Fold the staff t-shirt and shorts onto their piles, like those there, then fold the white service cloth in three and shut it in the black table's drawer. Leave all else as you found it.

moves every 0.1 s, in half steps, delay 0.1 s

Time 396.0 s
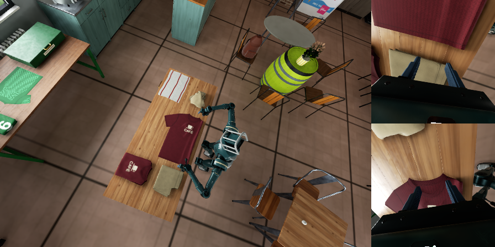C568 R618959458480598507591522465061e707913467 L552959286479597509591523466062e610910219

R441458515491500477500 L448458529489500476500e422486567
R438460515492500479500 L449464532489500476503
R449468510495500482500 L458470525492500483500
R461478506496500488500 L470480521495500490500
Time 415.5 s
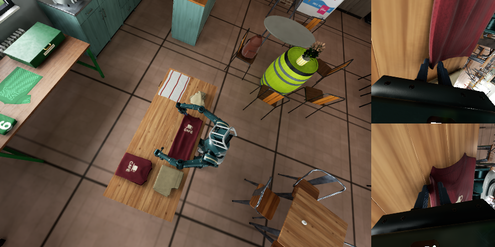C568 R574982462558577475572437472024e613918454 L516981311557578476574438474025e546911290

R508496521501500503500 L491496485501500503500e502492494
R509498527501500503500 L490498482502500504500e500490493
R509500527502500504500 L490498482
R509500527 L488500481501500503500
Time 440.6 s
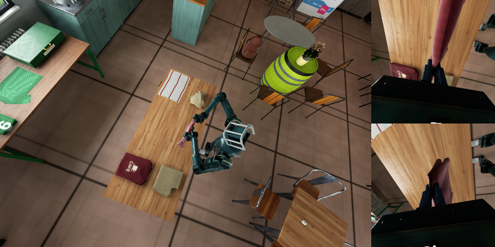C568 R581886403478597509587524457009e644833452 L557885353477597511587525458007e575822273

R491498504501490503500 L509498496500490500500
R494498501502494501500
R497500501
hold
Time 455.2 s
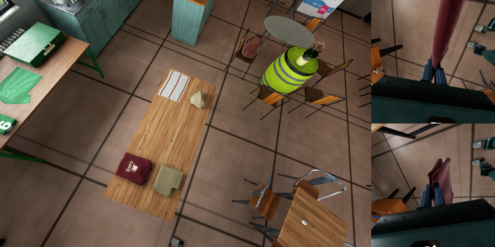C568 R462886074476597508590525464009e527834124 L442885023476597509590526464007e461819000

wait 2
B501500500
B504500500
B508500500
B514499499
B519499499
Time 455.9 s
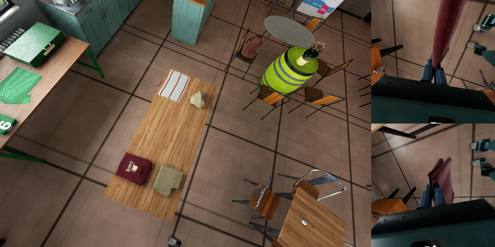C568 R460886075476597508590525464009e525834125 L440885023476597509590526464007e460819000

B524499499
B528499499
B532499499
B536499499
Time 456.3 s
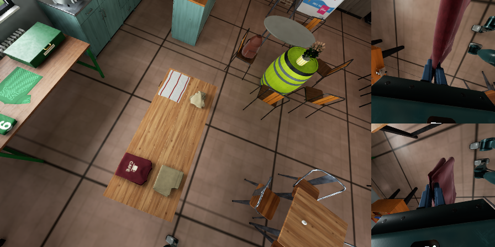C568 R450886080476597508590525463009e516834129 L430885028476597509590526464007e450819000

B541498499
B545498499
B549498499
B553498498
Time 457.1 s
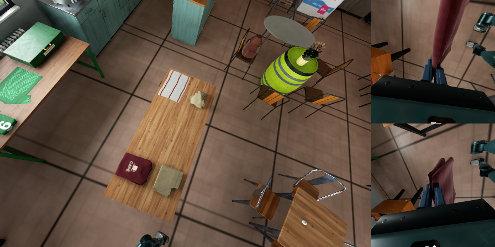C568 R411886099476597508589525463009e479834146 L391885047476597509589526463007e412819000

B567497498
B569497498
B571497497
B572497497
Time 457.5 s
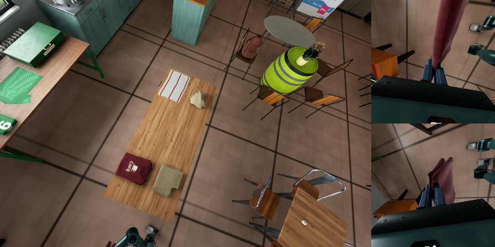C568 R388886110476597508589525462009e454834159 L367885059476597509589526463007e385819000

B573497498
B574497498
B574497498
B574497497
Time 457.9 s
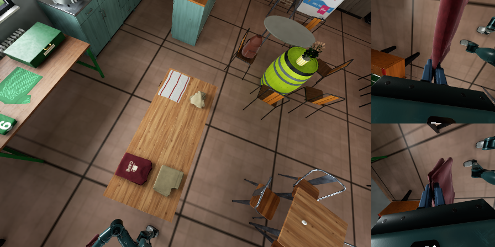C568 R356886126476597509589525461009e426834173 L335885075476597510589526462007e356819000

B574497497
B575497497
B574497498
B573497498
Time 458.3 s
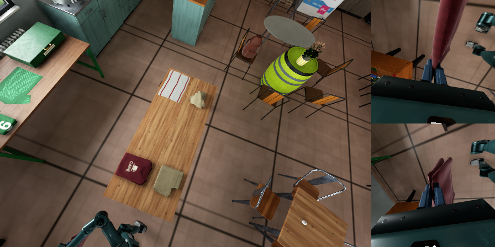C568 R327886141477597509588525461009e397834187 L306885090476597510589526461007e326819009

B571497498
B570498498
B567498498
B565497498
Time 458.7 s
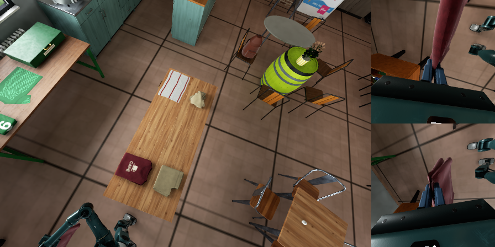C568 R300886155477597509588525460009e370834201 L278885104476597510588526461007e297819023

B563497498
B560497498
B557498498
B554498498
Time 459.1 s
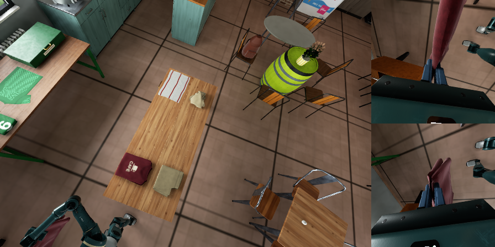C568 R276886168477597509588525460009e346834213 L254885117476597510588526460007e272819036

B550498498
B546498498
B542498499
B538499499
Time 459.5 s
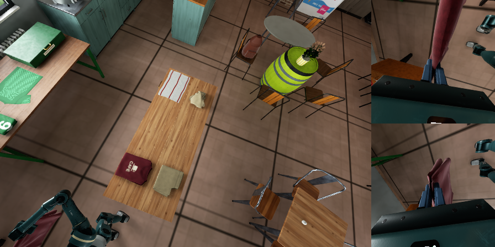C568 R257886178477597509588525459009e327834223 L235885128476597510588526460007e252819046

B533499499
B529499499
B525499499
B520499499
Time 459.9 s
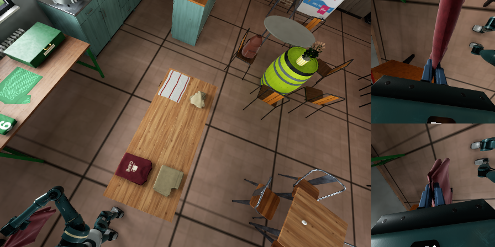C568 R245886185477597509588525459009e314834230 L222885134476597510588526460007e238819053

B515499500
B510500500
B505500500
B503500498
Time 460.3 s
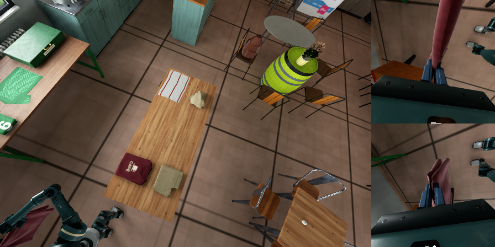C568 R240886188477597509588525459009e308834234 L217885137476597510588526459007e232819057

B505501495
B510502489
B517503483
B523503477
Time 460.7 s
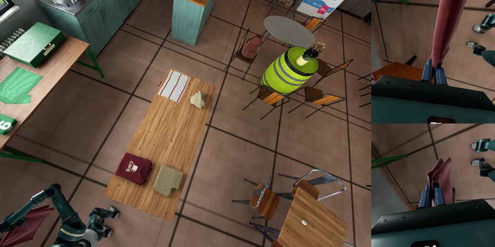C568 R239886190477597510587525457009e307834235 L216885139476597511587526458007e229819059

B528504471
B532505466
B537505461
B543506456
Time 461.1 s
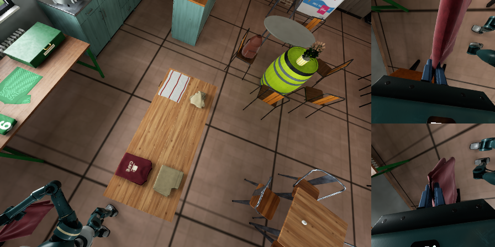C568 R234886203478597512582525449009e306834240 L206885155477597513582526450007e213819071

B547506451
B551507447
B555507443
B559507439
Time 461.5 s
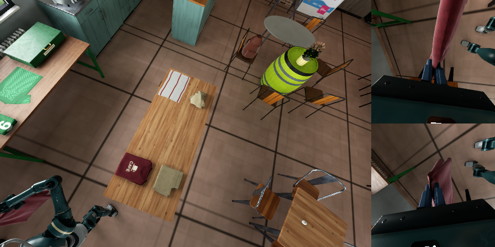C568 R228886223480597515574525437009e306834249 L193885181480597516574526438007e189819096

B562507436
R501502503500502500500 B564507433
R502500501 B567507430
B570508427
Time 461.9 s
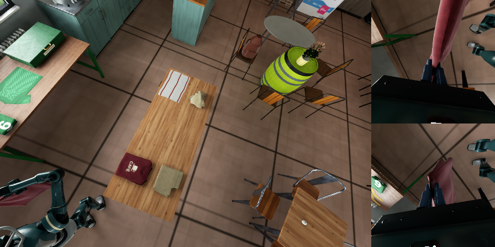C568 R226886251484597519560525424009e307834261 L183885216483597520560526425007e163819133

B571508426
B573508425
B573508424
B574508423
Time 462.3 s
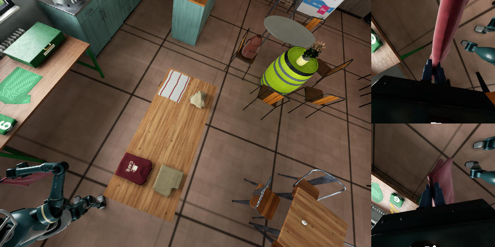C568 R230886283488597522541525412008e311834274 L180885259488597523542526413007e143819181

B573507424
B573507425
B572508425
B570508426
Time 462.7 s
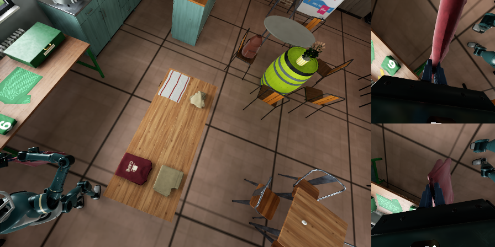C568 R242886314494597524520525405008e319834286 L188885302494597525521526406007e133819235

B569508428
B567507431
B564507433
B560507437
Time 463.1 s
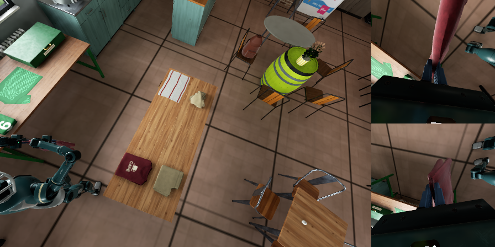C568 R259886339499597525499525403008e328834296 L204885339500597526500526403007e136819286

B557507440
B554507444
B550507448
B545506453
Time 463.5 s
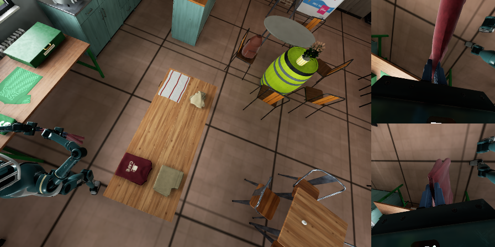C568 R277886357503597525482525405008e338834302 L223885367504597526483526405007e147819328

B540505458
R499498497 B536505463
B531505468
L498500499500502500500 B526504473
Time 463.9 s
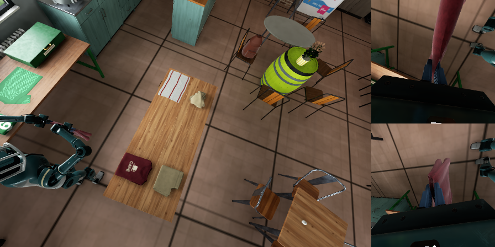C568 R292886368506597524470525408008e345834306 L239885384507597525471526408007e160819356

B520503478
B514503484
B509502491
L498498499 B504501496
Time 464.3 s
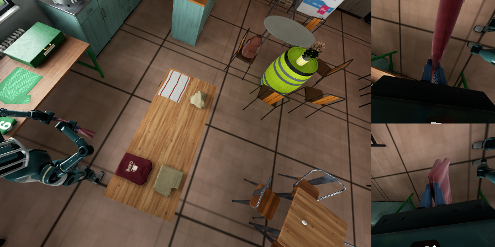C568 R299886372508597524465525410008e349834307 L247885391509597524465526410007e167820370

B502500496
B503501491
B506503484
B509505476
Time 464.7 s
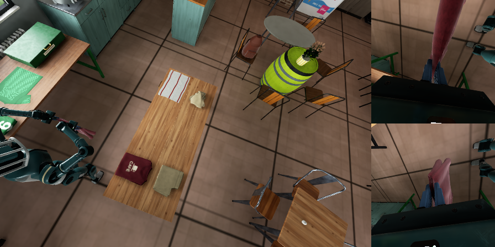C568 R301886371509597524463525411008e350834306 L249885392509597524463526411007e169820373

B511505469
B514506463
B516507457
B518508451
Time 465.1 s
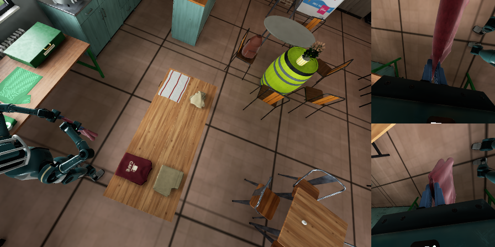C568 R310886370511597523454525415008e352834301 L260885395512597523455526415007e178820383

B520509446
B522510441
B524510436
B526510431
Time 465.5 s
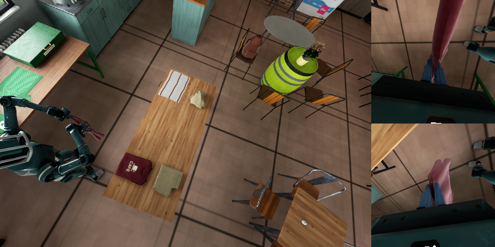C568 R324886365515597521440525424008e354834291 L280885399515597521441526424007e196820400

B527511428
B528512425
B529512421
B530512419
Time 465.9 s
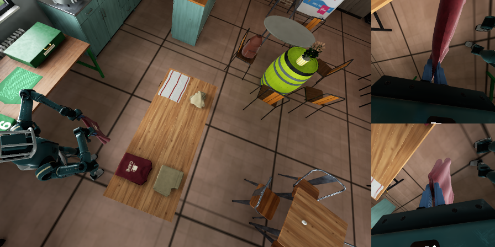C568 R342886355519597517425525439008e355834276 L307885398520597517425526439007e224820417

B531512418
B532513416
B532513415
B531513416
